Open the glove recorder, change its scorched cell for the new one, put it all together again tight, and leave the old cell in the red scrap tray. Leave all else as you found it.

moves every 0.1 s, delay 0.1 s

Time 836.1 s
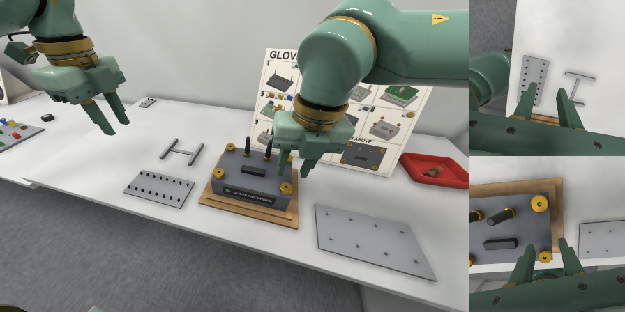C545 R529563305500600500600500492037e593505272 L434549326499600500527500596032e378517287

R495500489500483500500
R495500490500484500500
R495501491500487500500
R497501494500491500500
R499500496500495500500
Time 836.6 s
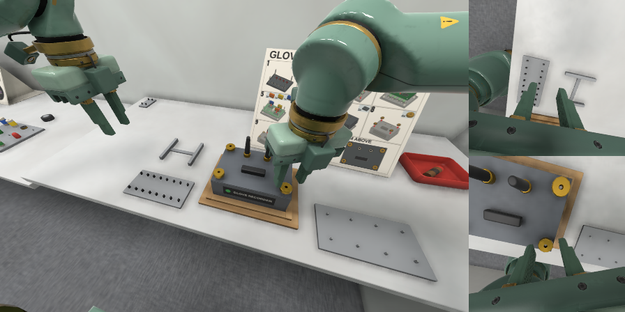C545 R526563299500600500597500523037e593504271 L434549326499600500527500596032e378517287

hold
hold
hold
R500502500
R500505500500500500503
R499508500
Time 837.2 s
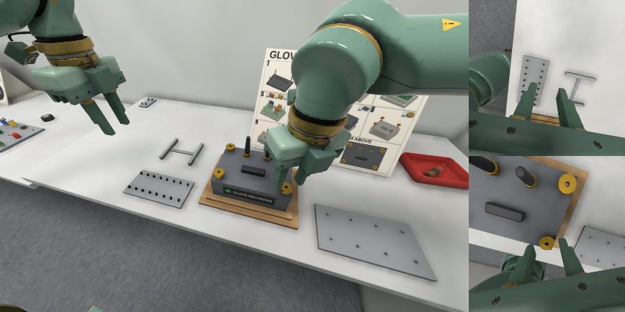C545 R526564299500600500597500525037e593505271 L434549326499600500527500596032e378517287

R499509499500500500495
R500508499
R500505500
R500502500
hold
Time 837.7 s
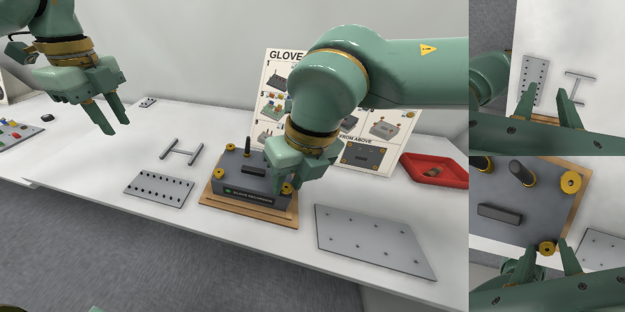C545 R526568299500600500597500526035e593507273 L434549326499600500527500596032e378517287

R500500499
hold
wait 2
R500499499500500500496
hold
R500499499500500500496
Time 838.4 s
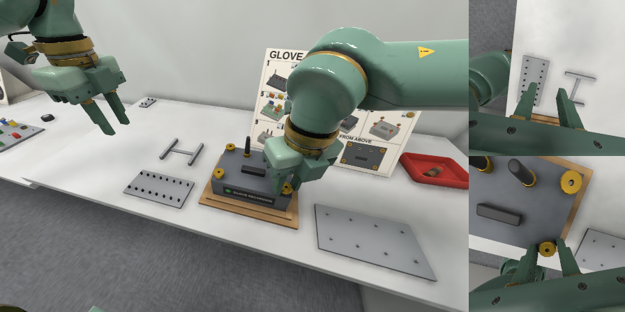C545 R526568299500600500597500526031e593507273 L434549326499600500527500596032e378517287

hold
R500500500500500500496
hold
R499500500500500500496
hold
R500499500
hold
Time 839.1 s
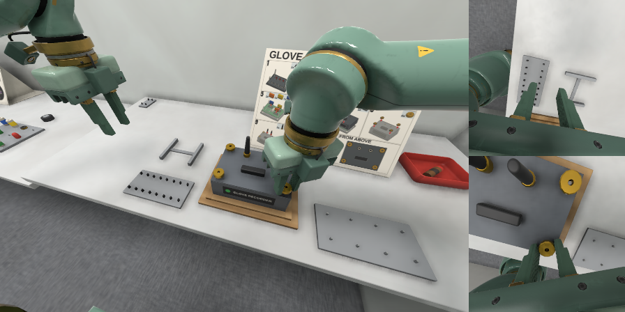C545 R526568299500600500597500526025e593507273 L433549326499600500527500596032e378517287

hold
hold
hold
hold
hold
hold
R500499499
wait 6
R500499499500504500500
R500499499500510500500
R500499499500514500500
R500500500500515500500
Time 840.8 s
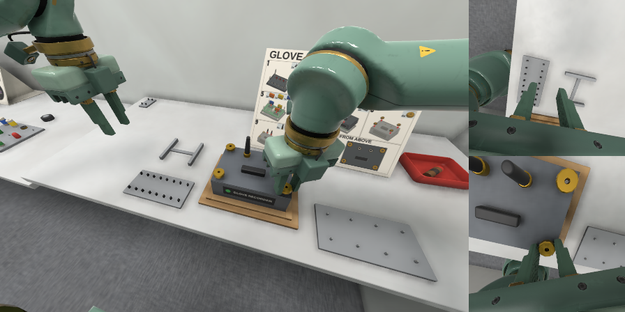C545 R526568299500600500599500516025e593507273 L434549326499600500527500596032e378517287

R500500500500515500500
R500500499500515500500
R500500499500515500506
R500500499500515500500
R500500500500515500500
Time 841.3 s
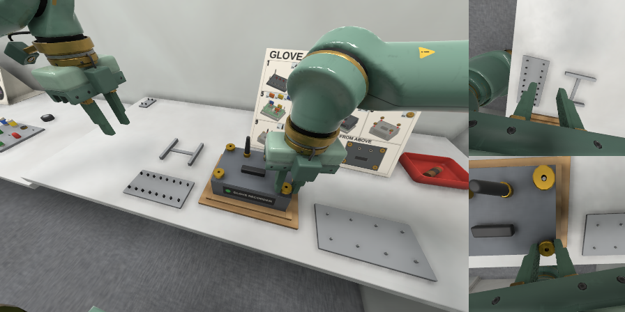C545 R526568299500600500599500487024e593508273 L434549326499600500527500596032e378517287

R500500500500499500500
hold
R500499499
R500499499500500500506
hold
R500499499500500500516
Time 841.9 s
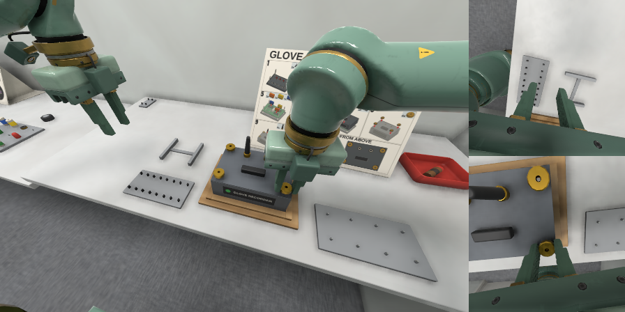C545 R526568299500600500599500485023e593508273 L434549326499600500527500596032e378517287

hold
hold
hold
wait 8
R500500500500499500500
hold
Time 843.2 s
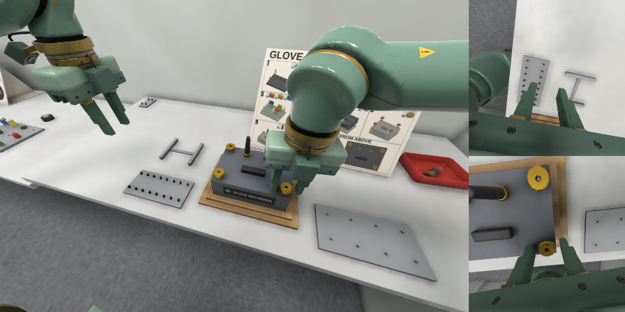C545 R526568299500600500599500486039e593508273 L434549326499600500527500596032e378517287

R500500499500499500500
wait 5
R500499500
hold
hold
R500499499500500500496
hold
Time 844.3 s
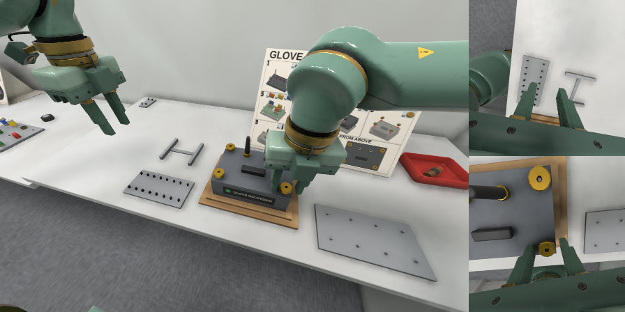C545 R526568299500600500599500487039e593508273 L434549326499600500527500596032e378517287

R500500499500500500496
hold
R500500500500500500496
hold
R500499499500500500496
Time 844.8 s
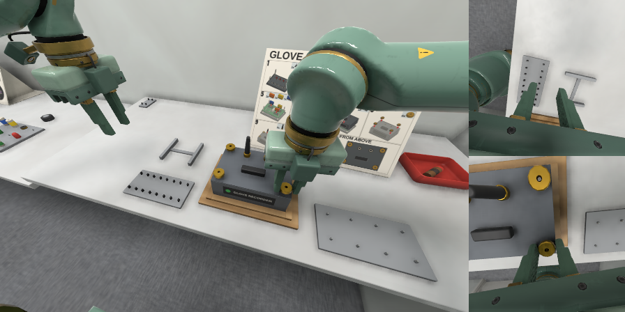C545 R526568299500600499599500487027e593508273 L434549326499600500527500596032e378517287

hold
R500499499500500500496
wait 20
R500499499500501500500
R500499499500505500500
R500499499500510500500
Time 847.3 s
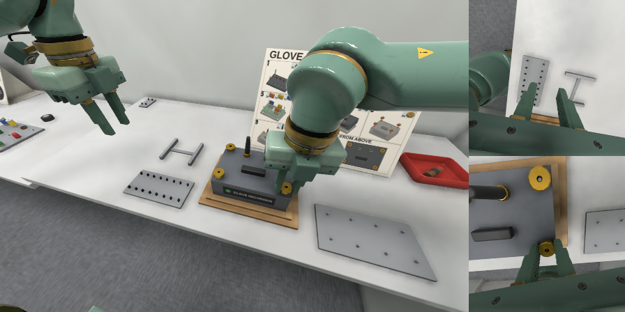C545 R526568299500600499599500486023e593508273 L434549326499600500527500596032e378517287

R500499499500499500500
hold
hold
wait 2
R500500500500500500516
hold
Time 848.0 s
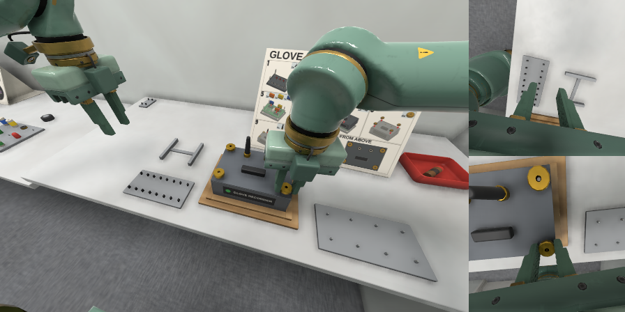C545 R526568299500600499599500485023e593508273 L434549326499600500527500596032e378517287

hold
R500499499
hold
hold
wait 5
R500495500 L500499499500500500508
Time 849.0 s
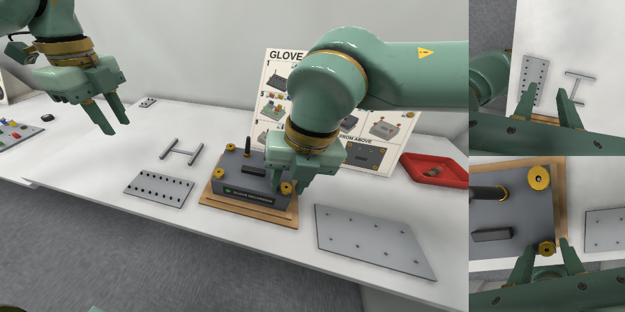C545 R526568299500600499599500485039e593508273 L434549326499600500527500596032e378517287

R500489499500500500505 L500499499500500500517
R501482498500499500500
R504477496501498500508 L500500499500500500509
R510479491501494500500
R516484486500490500512 L500499500500500500508
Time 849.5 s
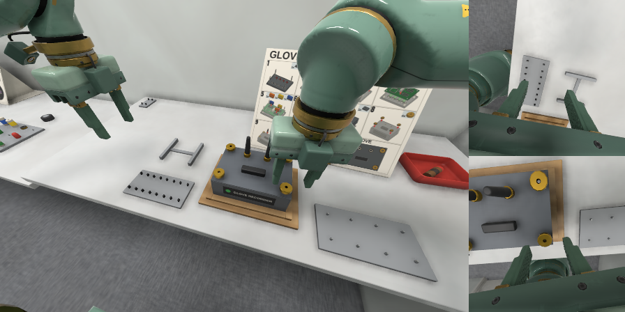C545 R528559297500600500600500490050e595503269 L434549326500600500527500596058e378517287

R520487483500488500500
R522489482500487500511 L500499499500500500509
R522490481499486500500
R522490481499486499511 L500500499500500500509
R522491482500487499500
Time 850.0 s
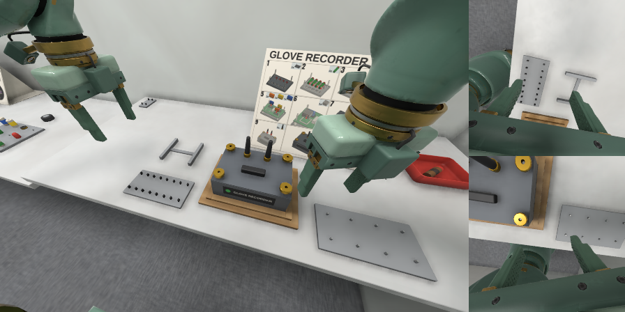C545 R539553288499600500599501513084e604501261 L434549326500600500527501596084e378517287

R522491482500487500512 L500499500500500500508
R522490481499486500500
R522490481499486499510 L500499499501500500509
R521491482500487499500
R520491483500488500504 L500500499500500500509
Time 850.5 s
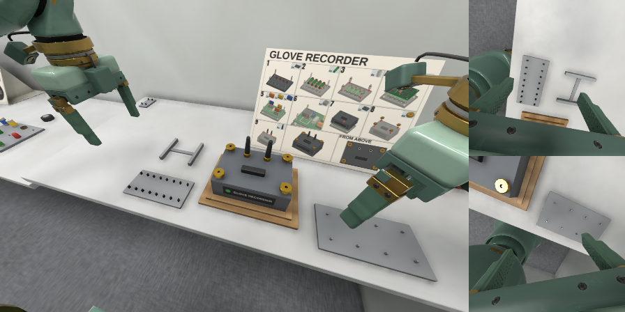C545 R551548278500600500592500538106e614501248 L434549326500600500527500596101e377517287

R515493487499491500500
R509496493499494499500
R504498497
hold
hold
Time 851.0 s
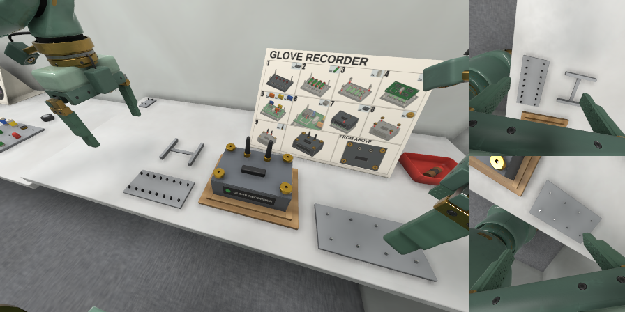C545 R557546274500600499587500550110e619501239 L434549326500600500527500596110e378517287

hold
hold
hold
hold
hold
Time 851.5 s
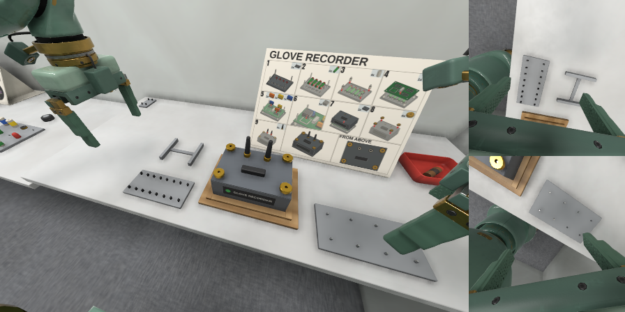C545 R557546274500600499587500549110e619501239 L434549326500600500527500596110e378517287

hold
hold
hold
hold
hold
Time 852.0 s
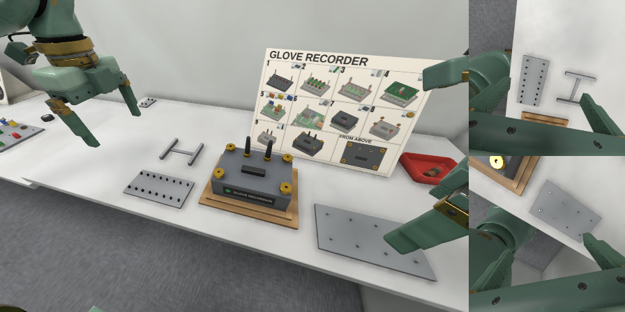C545 R557546274500600499587500549110e619501239 L434549326500600500527500596110e378517287

done
